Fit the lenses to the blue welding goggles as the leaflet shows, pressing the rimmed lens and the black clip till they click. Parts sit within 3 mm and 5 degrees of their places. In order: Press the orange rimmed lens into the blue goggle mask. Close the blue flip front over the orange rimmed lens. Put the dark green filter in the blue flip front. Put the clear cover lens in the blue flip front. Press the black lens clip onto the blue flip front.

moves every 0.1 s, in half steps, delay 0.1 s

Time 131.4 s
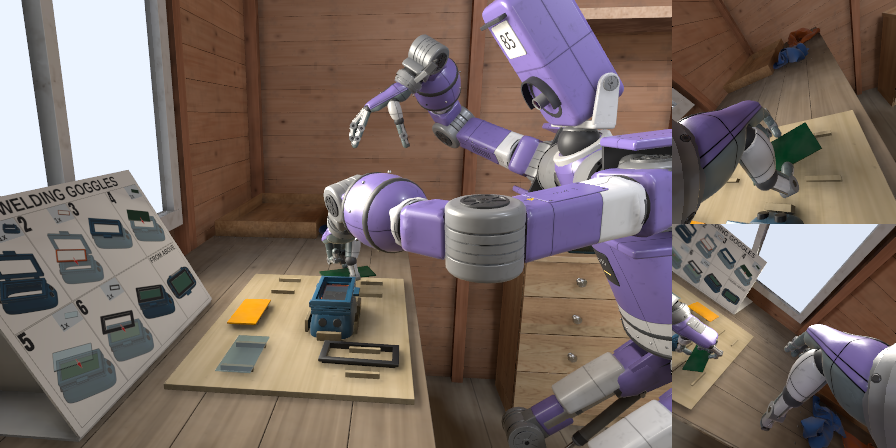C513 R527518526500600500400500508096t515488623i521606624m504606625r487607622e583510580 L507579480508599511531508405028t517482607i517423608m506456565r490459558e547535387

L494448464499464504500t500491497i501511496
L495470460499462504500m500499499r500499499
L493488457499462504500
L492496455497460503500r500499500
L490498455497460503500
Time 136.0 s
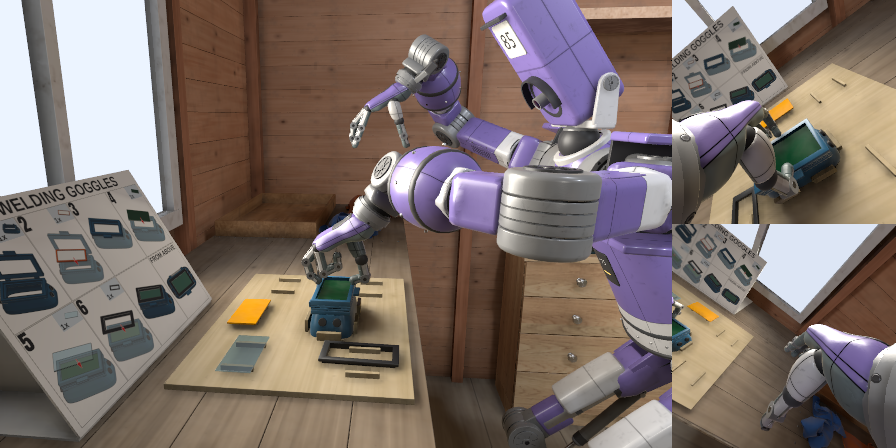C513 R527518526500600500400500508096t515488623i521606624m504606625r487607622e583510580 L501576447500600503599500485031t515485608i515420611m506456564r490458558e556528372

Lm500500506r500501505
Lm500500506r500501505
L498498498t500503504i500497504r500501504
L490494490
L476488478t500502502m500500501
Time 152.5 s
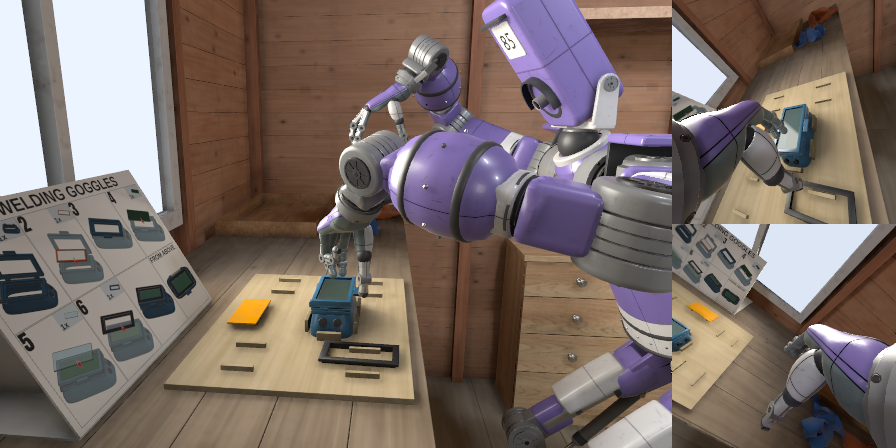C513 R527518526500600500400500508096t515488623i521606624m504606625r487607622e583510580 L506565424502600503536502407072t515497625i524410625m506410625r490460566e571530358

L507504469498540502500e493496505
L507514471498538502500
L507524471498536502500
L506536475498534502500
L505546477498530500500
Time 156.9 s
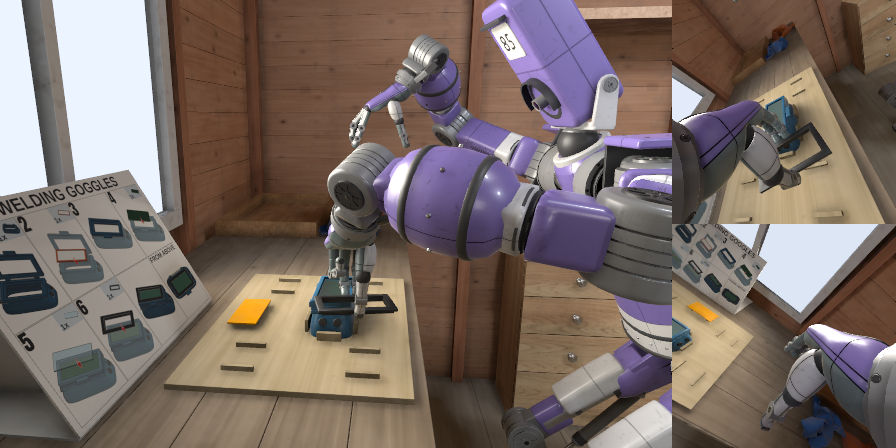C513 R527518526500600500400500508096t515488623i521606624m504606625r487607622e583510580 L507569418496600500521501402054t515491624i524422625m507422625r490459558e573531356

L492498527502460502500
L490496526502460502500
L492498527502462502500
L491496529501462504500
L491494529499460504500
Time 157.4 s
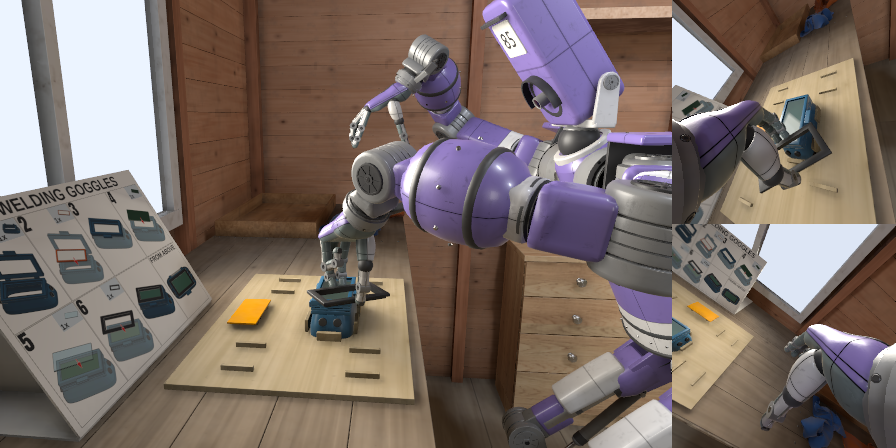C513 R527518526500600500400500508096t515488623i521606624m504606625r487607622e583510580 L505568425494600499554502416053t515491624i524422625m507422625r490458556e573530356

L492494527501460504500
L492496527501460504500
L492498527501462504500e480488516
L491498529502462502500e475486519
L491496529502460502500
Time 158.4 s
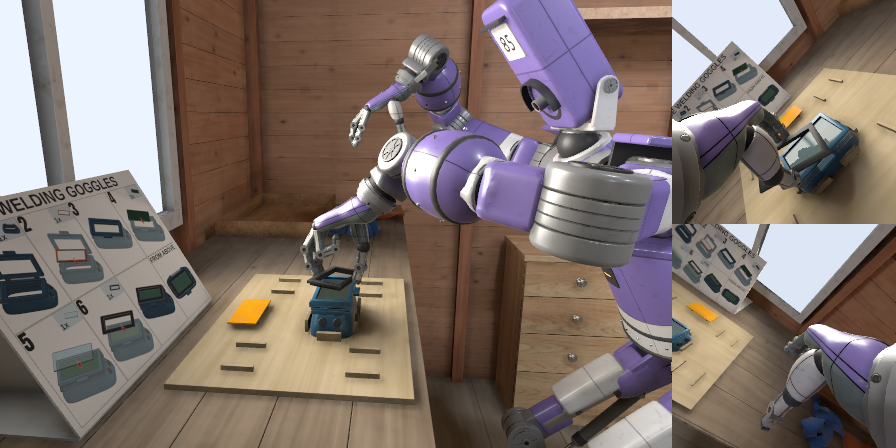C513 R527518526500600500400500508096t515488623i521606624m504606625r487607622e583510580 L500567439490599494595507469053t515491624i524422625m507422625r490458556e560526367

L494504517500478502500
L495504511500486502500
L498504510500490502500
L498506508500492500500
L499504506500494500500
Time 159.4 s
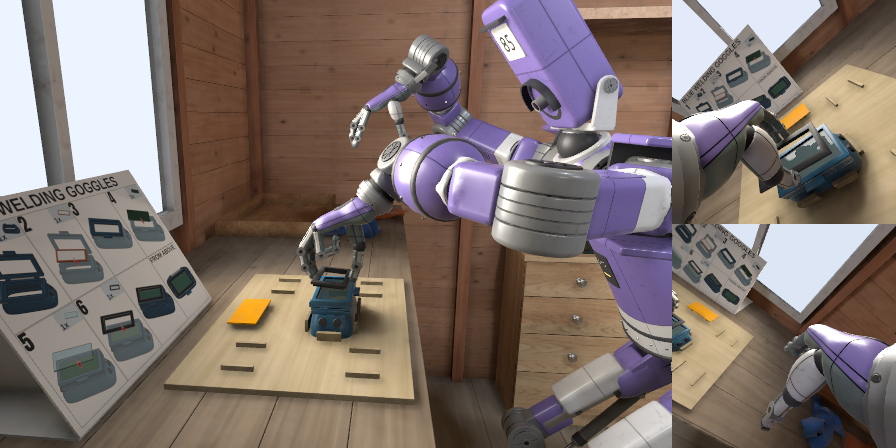C513 R527518526500600500400500508096t515488623i521606624m504606625r487607622e583511580 L499568443490599493599509487053t515491624i524422625m507422625r490458556e555526373

L499516514
L499520514
L500520508
L503514503
L506508501
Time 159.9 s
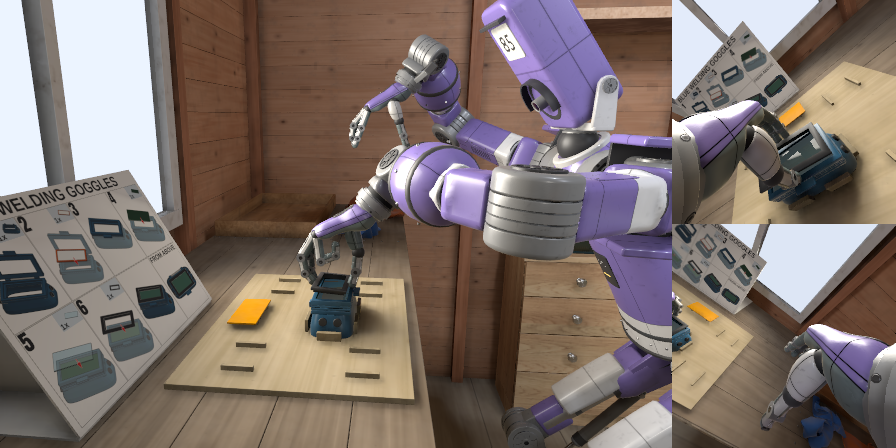C513 R527518526500600500400500508096t515488623i521606624m504606625r487607622e583511580 L499573446490599492599509488053t515491624i524422625m507422625r490458556e554528375

L504502501499498494500t503478498m499510498r500499500
L504504501498498489500e496488507
L501502504498500489500
L501502506500500492500
L499504506502500492500
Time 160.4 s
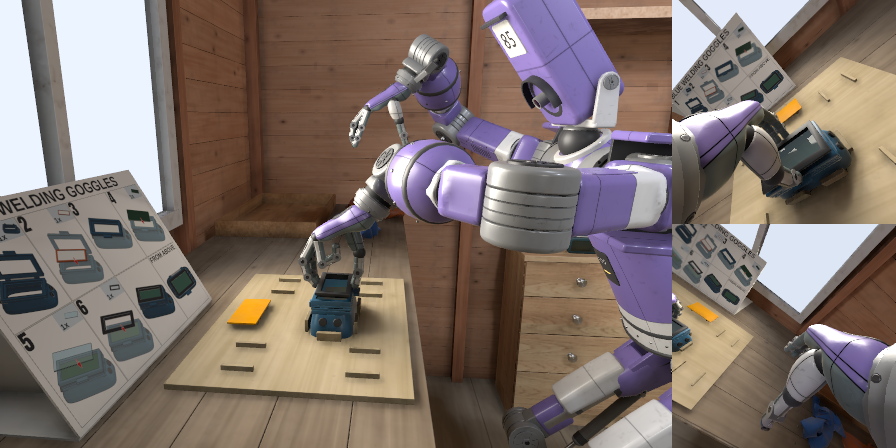C513 R527518526500600500400500508096t515488623i521606624m504606625r487607622e583510580 L499573446497600491599502489053t516491625i523422625m506422625r490457556e553527377

L497502503505500495500
hold
hold
hold
Lt501489500i500505500m500505499
L500498502t501500500i500501500m500501500
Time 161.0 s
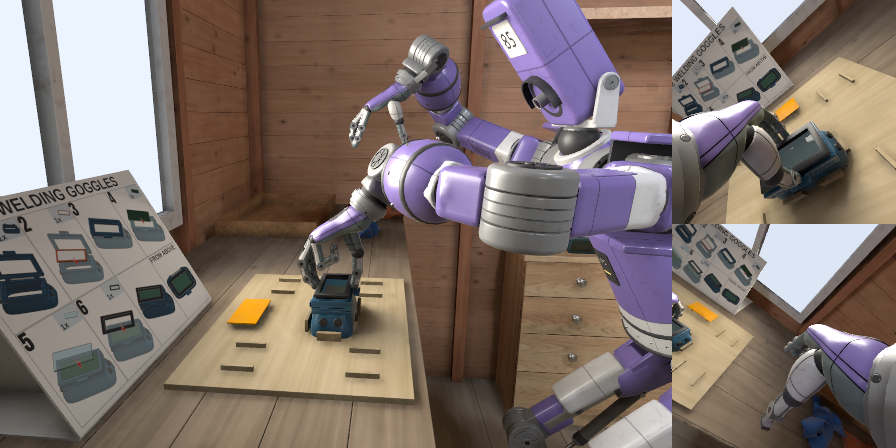C513 R527518526500600500400500508096t515488623i521606624m504606625r487607622e583510580 L499574447499600493599500489054t515491625i523422625m506422625r490457556e553527377

L500494500t500501500i500499500m500499500
L500492500t500501500i500498500m500498500
L500490500t500501500i500498500m500497500
L500488500t500502500i500497500m500497500
L500488500t501504500i500493500m500493500r500502504
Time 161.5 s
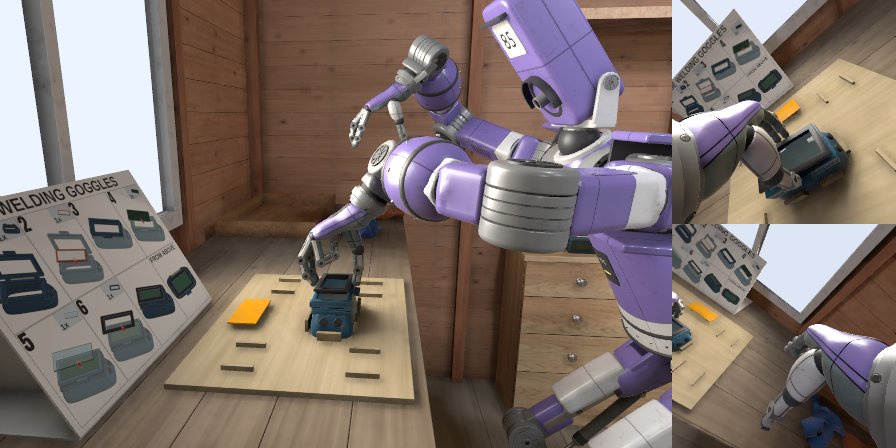C513 R527518526500600500400500508096t515488623i521606624m504606625r487607622e583510580 L499572447499600493599500489060t514494625i524419625m506419626r490457556e553526377

L500490498t500501500r500501505
Lt500499500r500501505
Lr500501505
Lt500498500i500499500r500501505
hold
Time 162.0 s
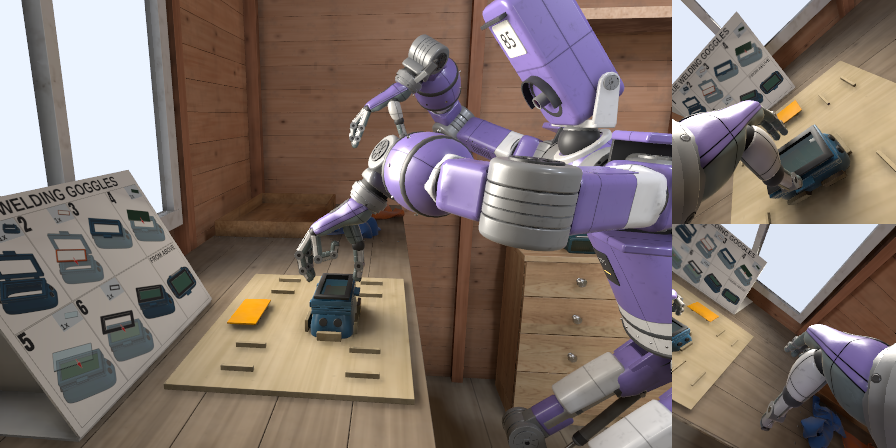C513 R527518526500600500400500508096t515488623i521606624m504606625r487607622e583510580 L499570447499600493599500489066t515495625i524413625m506413626r490459564e553526376

Lt500498500i500503500m500503500
Lt500493500i500509500m500508500
L500500500502500498500t500489500i500512500m500512500
Lt500489500i500512500m500512500
L500498498504500499500t500490500i500505500m500506500
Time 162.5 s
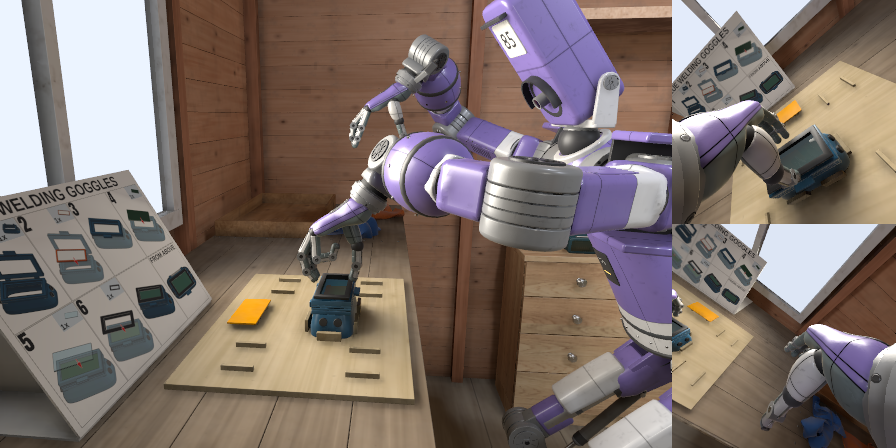C513 R527518526500600500400500508096t515488623i521606624m504606625r487607622e583510580 L499570447500600494599499489044t515484625i524425625m506425626r490459566e553526376

L502500498504500499500t500492500i500505500m500505500
L502502498504500499500t500497499m500503499
L502502498502500498500i500502500m500503500
L502500498503500497500t500498500i500501500m500502500
L502500498505500497500t501490499i500504499m500504499r500500499
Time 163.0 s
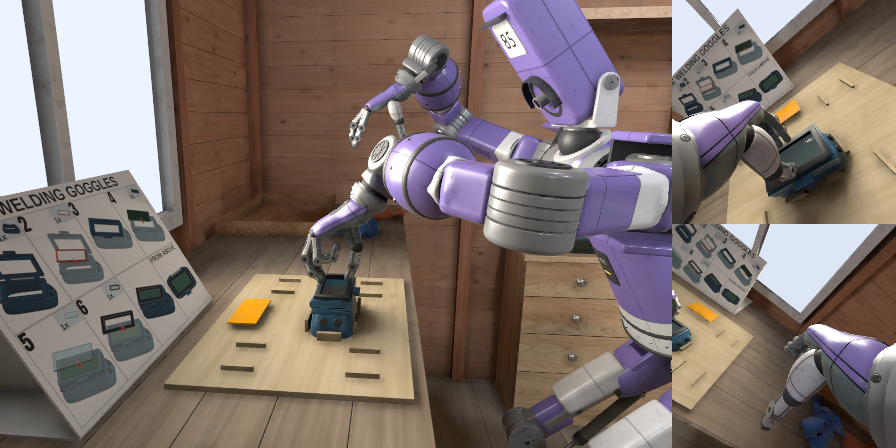C513 R527518526500600500400500508096t515488623i521606624m504606625r487607622e583510580 L500570446501600497599498489033t515478624i524430625m506430625r490459566e554526375

L500504498t500501500i500501500m501500500r500501500
L500508500t500501500
L500510500
L500510502i500499500m500499500
L500510500
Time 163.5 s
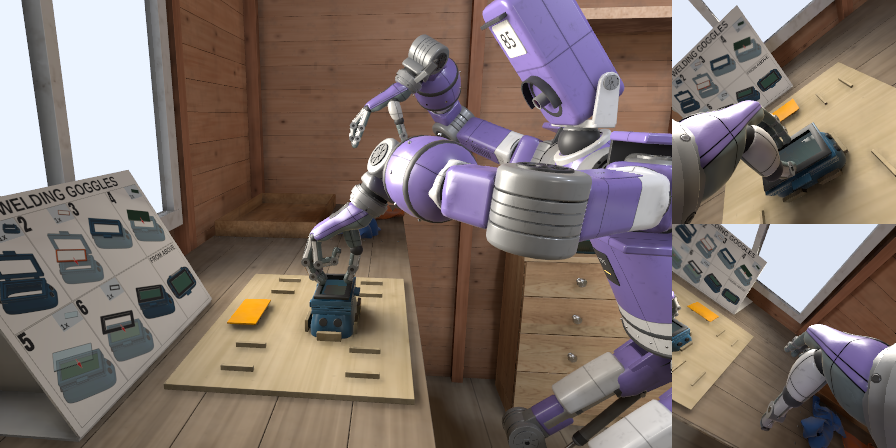C513 R527518526500600500400500508096t515488623i521606624m504606625r487607622e583510580 L500572446502600499599498489030t515476624i524431625m507431625r490460566e554528374

hold
hold
L502492500500502498500t500503500i501495500m500496500
L504472499t500509500i501487500m499489500
L515440497500500500500t500514500i500484500m500485500
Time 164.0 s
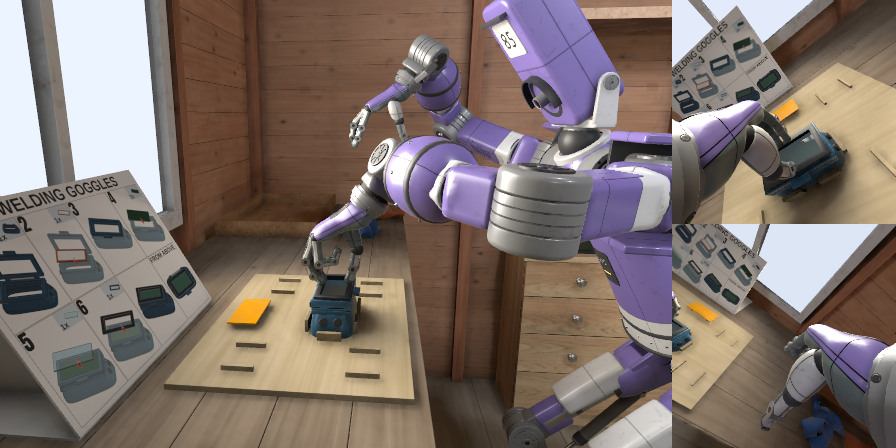C513 R527518526500600500400500508096t515488623i521606624m504606625r487607622e583510580 L500570446502600500599498488038t515479624i524426625m506426625r490460566e555527374

L530420496i500489500m500489500e507458495
L544414496i500496500m500495500e514454491
L548424494
L546436494
L540448495
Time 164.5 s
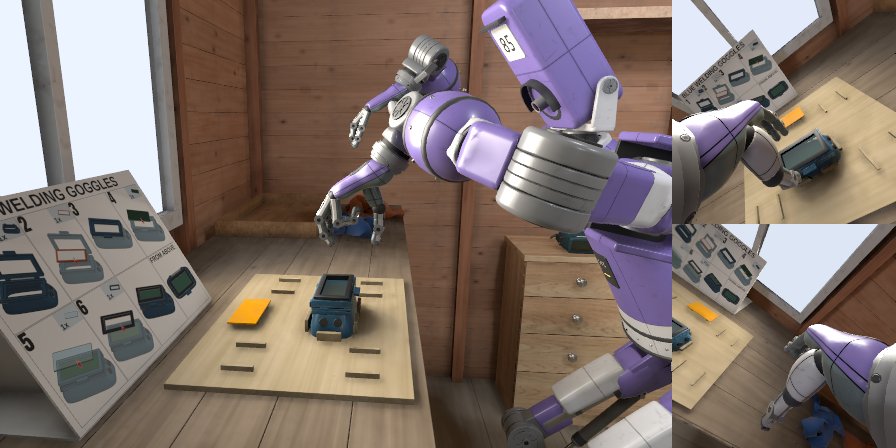C513 R527518526500600500400500508096t515488623i521606624m504606625r487607622e583511580 L510550445501600500599499488060t515490624i524415625m506416625r490460566e558518372

L528468496
L517480498
L508492500
hold
L500500500
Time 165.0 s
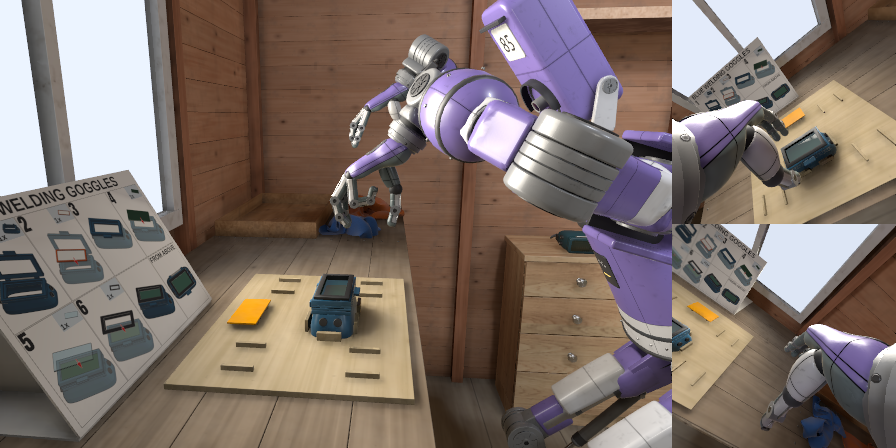C513 R527518526500600500400500508096t515488623i521606624m504606625r487607622e583511580 L515545445502600500599498488060t515490624i524415625m506416625r490460566e559515371

hold
hold
hold
hold
hold
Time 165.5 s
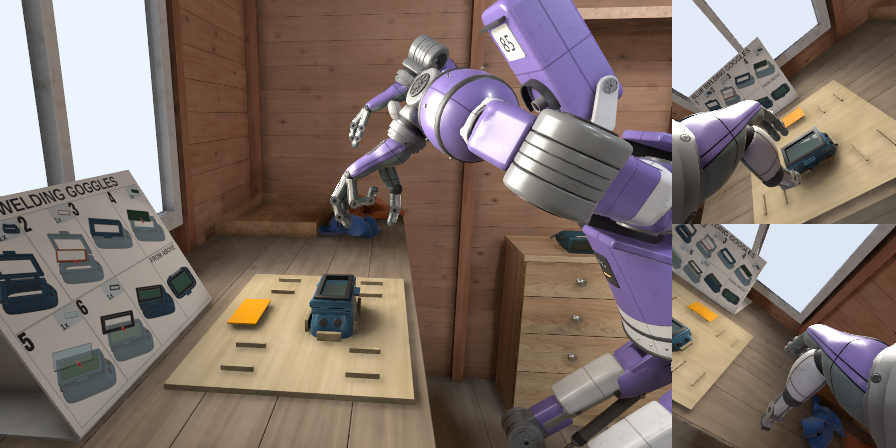C513 R527518526500600500400500508096t515488623i521606624m504606625r487607622e583511580 L515545445502600499599498488060t515490624i524415625m506416625r490460566e559515371

hold
hold
hold
hold
hold
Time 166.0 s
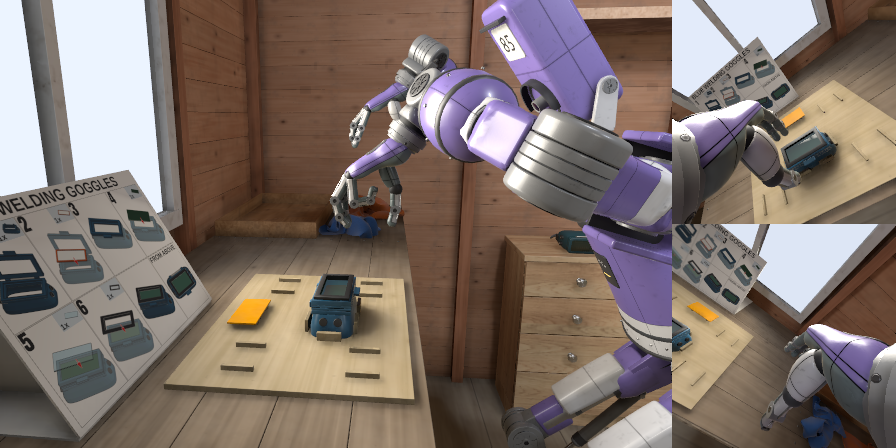C513 R527518526500600500400500508096t515488623i521606624m504606625r487607622e583511580 L515545445502600499599498488060t515490624i524415625m506416625r490460566e559515371

done
